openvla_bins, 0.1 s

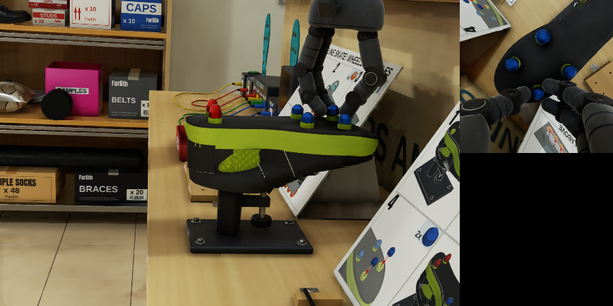R 160 -74 894, -7 96 25, -81 -20 55, 15, tips 0 -20 177, 15 18 178, -15 18 178. Base. Camera 359, 7 -96 -26

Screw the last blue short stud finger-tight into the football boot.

128 128 128 129 92 119 25 128 128 128 128 128 128 128 128 128 128 128 128
